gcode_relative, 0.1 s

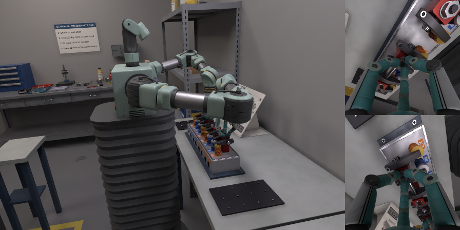R 424 -164 176, 0 0 -100, -56 83 0, 11, tips 0 -13 146, 14 3 146, -8 10 146. L 425 59 175, 0 0 -100, -41 -91 0, 11, tips 0 14 146, 7 -10 145, -15 -3 146. Base. Camera 34 -1056 625, 15 93 -34, 98 -18 -6

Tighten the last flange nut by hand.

T1 G91 G1 X0.4 Y-0.3 Z5.7 A0.0 B0.0 C0.0 S11.3
T1 M100 (thumb) 0.0 -4.8 1.6
T1 M100 (index) 6.3 1.9 2.6
T1 M100 (middle) -4.5 4.7 2.6
T2 G91 G1 X-0.3 Y-0.2 Z6.0 A0.0 B0.0 C0.0 S11.4
T2 M100 (thumb) 0.0 4.7 1.6
T2 M100 (index) 3.9 -4.2 2.0
T2 M100 (middle) -6.3 -1.9 2.1
